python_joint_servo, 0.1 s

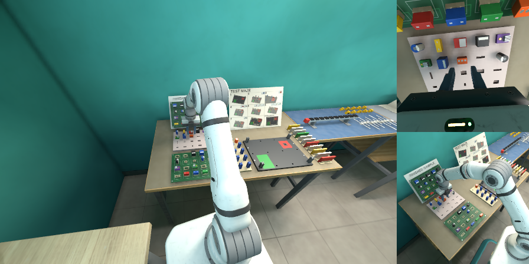R joints 2 39 88 0 53 8, 657 -20 871, 0 0 -100, -18 -98 0, 35. Torso joints 431. Camera 4 126 1470, 71 -21 -67, -29 -96 0
arm.servo_j([0.033, 0.679, 1.544, -0.001, 0.921, 0.148])
arm.gripper.move(0.035)
torso.move(0.431)

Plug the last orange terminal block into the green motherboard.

arm.servo_j([0.034, 0.713, 1.504, -0.002, 0.921, 0.148])
